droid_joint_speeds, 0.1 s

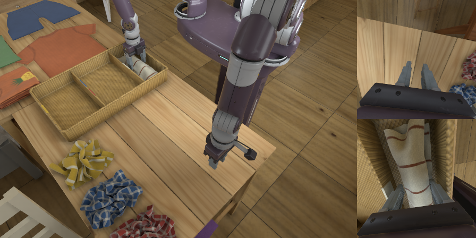R joints 46 48 27 118 0 -13 -136, 236 -373 48, 0 0 -100, -100 0 0, 67. L joints 15 46 6 116 0 10 -105, 399 277 122, 1 0 -100, 100 0 1, 28. Torso joints 804. Base. Camera 743 462 831, -42 -44 -79, -72 69 -1

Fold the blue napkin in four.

[-0.02, -0.22, -0.05, 0.16, 0.00, 0.11, 0.01, 0.29, 0.00, 0.00, 0.00, 0.00, 0.00, 0.00, 0.00, 0.70, 0.000, 0.000, 0.000, 0.00]
